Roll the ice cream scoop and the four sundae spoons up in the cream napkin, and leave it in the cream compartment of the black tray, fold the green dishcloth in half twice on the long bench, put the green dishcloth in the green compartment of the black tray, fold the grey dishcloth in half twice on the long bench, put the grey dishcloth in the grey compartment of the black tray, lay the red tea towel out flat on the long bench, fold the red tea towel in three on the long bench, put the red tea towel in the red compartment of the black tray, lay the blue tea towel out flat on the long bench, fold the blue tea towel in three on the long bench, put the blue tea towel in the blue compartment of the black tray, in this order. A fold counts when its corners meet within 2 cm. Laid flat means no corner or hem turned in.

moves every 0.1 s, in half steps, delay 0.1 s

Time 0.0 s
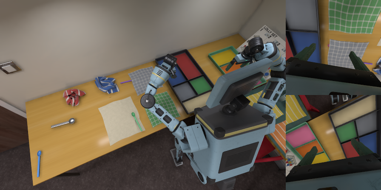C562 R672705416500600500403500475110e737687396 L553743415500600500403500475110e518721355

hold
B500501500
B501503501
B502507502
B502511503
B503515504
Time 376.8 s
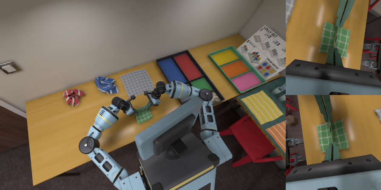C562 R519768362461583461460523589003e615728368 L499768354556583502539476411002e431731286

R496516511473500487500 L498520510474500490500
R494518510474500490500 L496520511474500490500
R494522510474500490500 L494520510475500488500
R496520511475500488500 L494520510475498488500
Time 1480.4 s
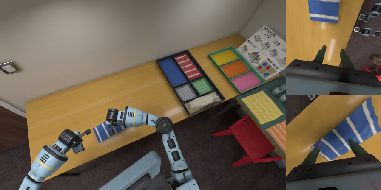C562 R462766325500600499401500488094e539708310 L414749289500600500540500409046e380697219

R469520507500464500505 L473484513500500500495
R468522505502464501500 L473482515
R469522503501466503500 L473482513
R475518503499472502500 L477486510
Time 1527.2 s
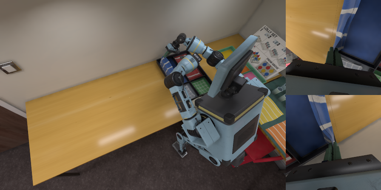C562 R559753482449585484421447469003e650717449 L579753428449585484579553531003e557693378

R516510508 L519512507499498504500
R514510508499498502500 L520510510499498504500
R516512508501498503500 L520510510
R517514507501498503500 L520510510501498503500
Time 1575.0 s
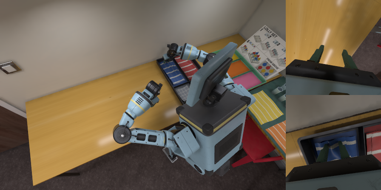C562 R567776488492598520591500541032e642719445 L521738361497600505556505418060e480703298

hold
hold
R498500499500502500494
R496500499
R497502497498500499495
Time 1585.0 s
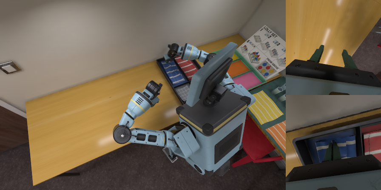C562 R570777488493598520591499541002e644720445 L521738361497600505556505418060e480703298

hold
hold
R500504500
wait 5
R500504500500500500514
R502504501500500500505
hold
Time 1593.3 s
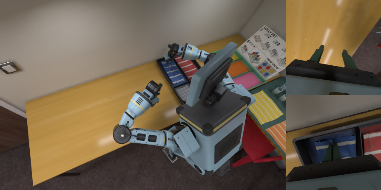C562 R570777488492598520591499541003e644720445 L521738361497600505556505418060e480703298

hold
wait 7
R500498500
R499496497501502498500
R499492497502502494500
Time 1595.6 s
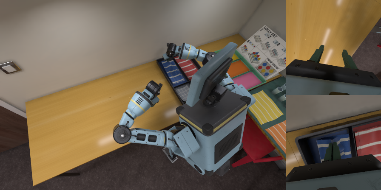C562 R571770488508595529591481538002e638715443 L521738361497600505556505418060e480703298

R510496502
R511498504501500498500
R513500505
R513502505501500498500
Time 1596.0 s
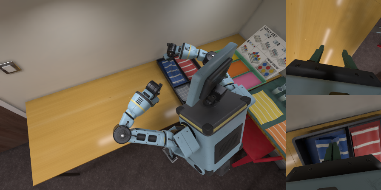C562 R573769488511594531590478537002e639714443 L521738361497600505556505418060e480703298

R511502504
R507502503501500498500
R506500502
hold
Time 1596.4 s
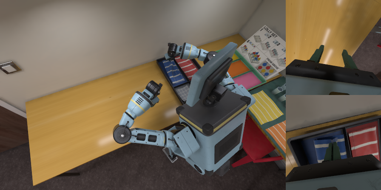C562 R575770489512594532590476537002e641714444 L521738361497600505556505418060e480703298

hold
hold
R500502500
R500504500499500502500
R497508501497500503500
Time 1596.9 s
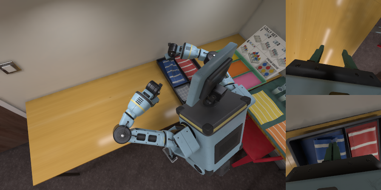C562 R576770489512594532590476537002e641714444 L521738361497600505556505418060e480703298

R496510500497500503500
R496510500497500503500
R496510499499498504500
R496510500498498506500
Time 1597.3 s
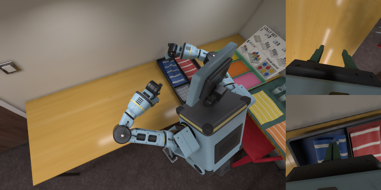C562 R575772489509595529591480537002e641715444 L521738361497600505556505418060e480703298

R494510500495500507500
R492510499495500509500
R491510496495498509500
R493510497494498510500
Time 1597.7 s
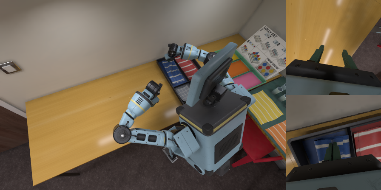C562 R573774489504596526591486539002e642717444 L521738361497600505556505418060e480703298

R493510497494498510500
R493508497495500509500
R494504498497500507500
hold
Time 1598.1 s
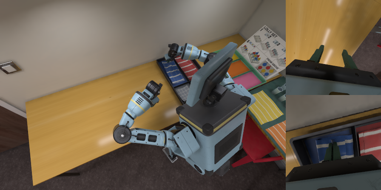C562 R572776488497597522592494540002e644718445 L521738361497600505556505418060e480703298

R498500499
hold
hold
hold
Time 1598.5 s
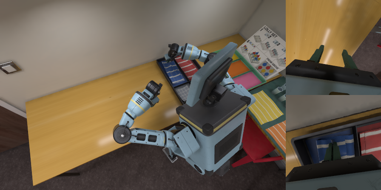C562 R571776488496597522592495540002e644719445 L521738361497600505556505418060e480703298

hold
R502502501
R501502503497500501500
R501504503497500503500
R502504501499498504500
R502504501499498504500
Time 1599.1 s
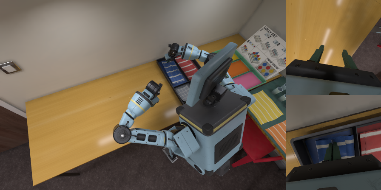C562 R572776489495598521592497540002e644719445 L521738361497600505556505418060e480703298

R499502502498500506500
R499502502
R502502501499500502500
R502502501
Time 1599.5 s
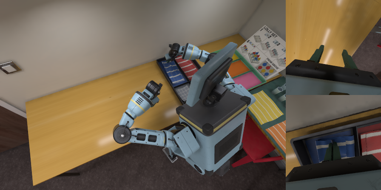C562 R572777489492598520591499540002e646720446 L521738361497600505556505418060e480703298

hold
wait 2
R500500500500500500514
R500500500500500500510
hold
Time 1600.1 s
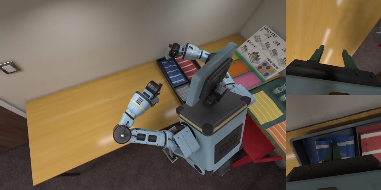C562 R572777489492598520591500541006e646720446 L521738361497600505556505418060e480703298

hold
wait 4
R498494499
R498486499
R499482497
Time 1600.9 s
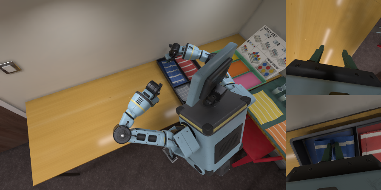C562 R572777489492598520591500541012e646720446 L521738361497600505556505418060e480703298

R499484497
R498484499
R498486499499498502517
R493492497
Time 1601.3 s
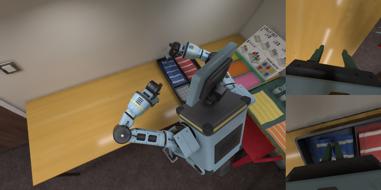C562 R571773488492598520591500541012e646718446 L521738361497600505556505418060e480703298

R489498496500500500526
R483500493
R485500494501500498520
R485500494
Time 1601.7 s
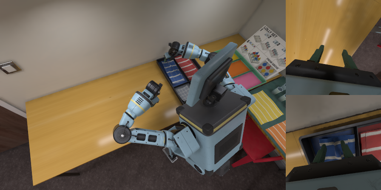C562 R569772488491598519591500541046e644718445 L521738361497600505556505418060e480703298

R487500495
R491504496
R496506499
R500508500
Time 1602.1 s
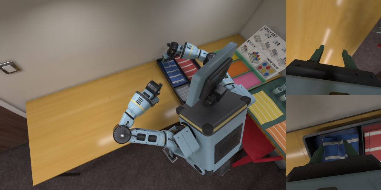C562 R566772486492598520591500541063e641718444 L521738361497600505556505418060e480703298

R500508500
hold
hold
hold
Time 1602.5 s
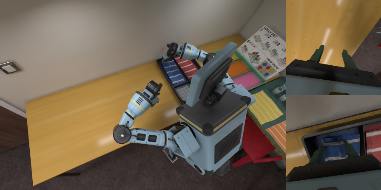C562 R566774486492598520591500541063e641719444 L521738361497600505556505418060e480703298

R502502501
hold
R501506503
R501506503
R501506503500502500500
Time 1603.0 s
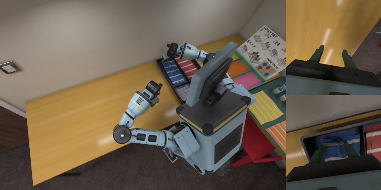C562 R567774487492598520591500541063e642719444 L521738361497600505556505418060e480703298

R501506503
R502506501
R504506501
hold
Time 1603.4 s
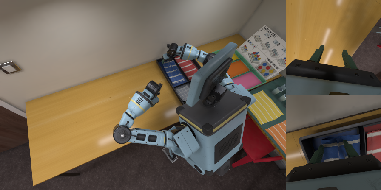C562 R567776487492598520591500540063e642720445 L521738361497600505556505418060e480703298

R502504501
R502506501
R503508503
R504508501499500497500
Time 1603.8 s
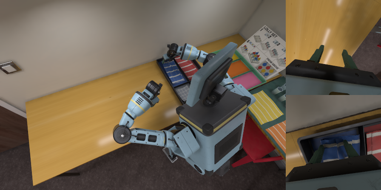C562 R567776487491598520592500540063e642720445 L521738361497600505556505418060e480703298

R504508501
hold
hold
hold
hold
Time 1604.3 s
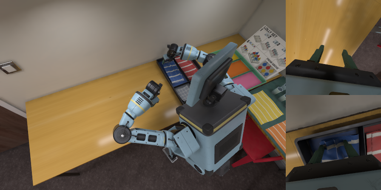C562 R568777488493598519591499540063e642720445 L521738361497600505556505418060e480703298

R500504500
R499506502
R499508502
hold
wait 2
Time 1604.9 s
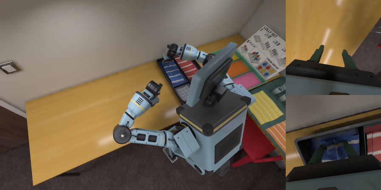C562 R568778488492598519591499540063e642721445 L522738361497600505556505418060e480703298

R500508500
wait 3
R496508499
R494508498
R491508496
R490508494501500498500
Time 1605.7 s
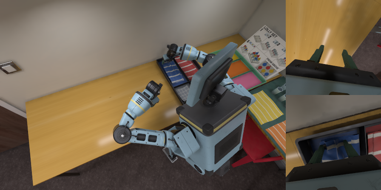C562 R567778488492598519592499540063e641721444 L522738361497600505556505418060e480703298

R490506492
R490508492
R488508493
R490508494
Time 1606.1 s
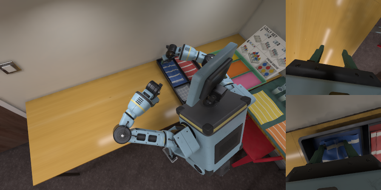C562 R565778486492598520592499540063e640721444 L522738361497600505556505418060e480703298

R491508495
hold
hold
hold
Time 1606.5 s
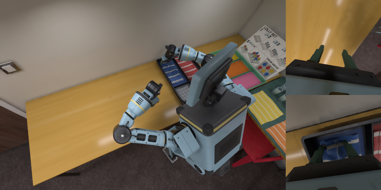C562 R564778486492598520592499540063e638721443 L522738361497600505556505418060e480703298

R500508500500500500504
R502506501
R504506501501500498505
R506508502
R506508502501500498504
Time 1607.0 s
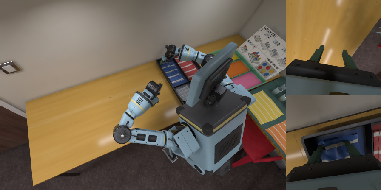C562 R564778486492598520592499540071e638721444 L522738361497600505556505418060e480703298

R507506503
R507508503499500497505
hold
R504506501501500498497
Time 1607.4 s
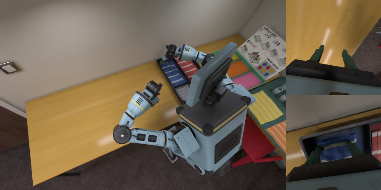C562 R565778486492598520592499540081e639721444 L521738361497600505556505418060e480703298

hold
R504508501
hold
hold
hold
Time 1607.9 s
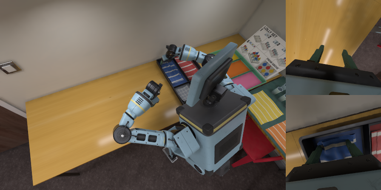C562 R565778486492598520592499540078e640721444 L521738361497600505556505418060e480703298

R504508501499500497505
hold
hold
R500508500501500498497
hold
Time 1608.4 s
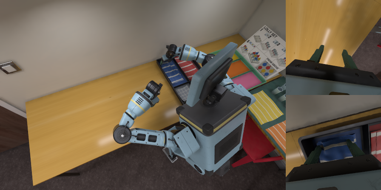C562 R565778486492598519592499540083e640721444 L522738361497600505556505418060e480703298

R503504499
R503502499501498498500
R501494498
R501486498
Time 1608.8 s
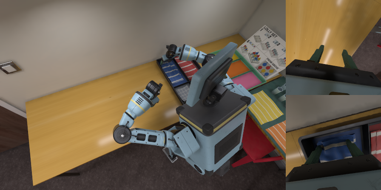C562 R565778486492598520591499540080e640721444 L521738361497600505556505418060e480703298

R501480496
R501480496498500499500
R504480495
R504480495
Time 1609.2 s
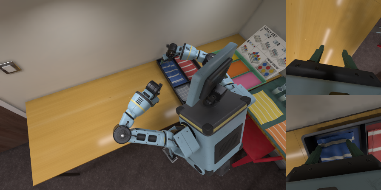C562 R566774486493598519591499541080e640719444 L521738361497600505556505418060e480703298

R504478495
R501478496498500499500
R501482498
R501488498
